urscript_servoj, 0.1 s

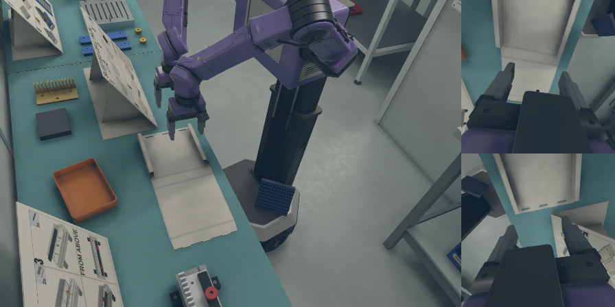R joints 138 -2 37 105 -23 -51 -7, 442 -24 1020, 3 -1 -100, 98 -21 3, 79. L joints 137 14 31 108 -31 -54 -37, 470 119 1019, 2 1 -100, -98 20 -2, 79. Torso joints 834. Base. Camera 848 800 1820, -42 -51 -75, -83 54 10
servoj([2.4167, -0.0271, 0.6497, 1.8299, -0.3939, -0.8922, -0.1227]) # right
rq_move(41) # right
servoj([2.3952, 0.2445, 0.5484, 1.8873, -0.5449, -0.9416, -0.6402]) # left
rq_move(41) # left
set_torso([0.834])
set_base([0.000, 0.000, 0.0000])

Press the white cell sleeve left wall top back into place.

servoj([2.3514, -0.0847, 0.6271, 1.7958, -0.4293, -0.8245, -0.1194]) # right
servoj([2.3342, 0.1947, 0.5346, 1.8744, -0.5930, -0.8598, -0.6263]) # left
